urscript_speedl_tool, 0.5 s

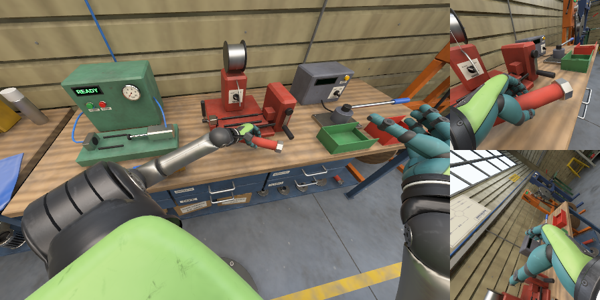R 339 182 247, -21 -14 97, 98 2 22, 96, tips 15 -12 123, 21 106 124, 4 106 125, -13 107 122, -28 104 102. L 142 499 488, 58 81 7, -35 33 -87, 34, tips 16 -21 125, 21 -72 126, 3 -70 125, -13 -68 121, -28 -68 109. Camera 1449, 0 75 66, 100 0 0

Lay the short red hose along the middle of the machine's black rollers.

speedl(in_tool([0.000, 0.000, 0.000, 0.00, 0.00, 0.00]), a=5) # right
rq_move(0) # right
set_thumb([0.000, 0.000, 0.000]) # right
set_index([0.000, 0.000, 0.000]) # right
set_middle([0.000, 0.000, 0.000]) # right
set_ring([0.000, 0.000, 0.000]) # right
set_little([0.000, 0.000, 0.000]) # right
speedl(in_tool([0.015, -0.011, -0.024, 0.00, 0.00, 0.00]), a=5) # left
rq_move(203) # left
set_thumb([-0.003, 0.001, -0.001]) # left
set_index([0.000, 0.000, 0.000]) # left
set_middle([0.000, 0.002, 0.000]) # left
set_ring([0.000, 0.000, 0.000]) # left
set_little([0.000, 0.000, 0.000]) # left
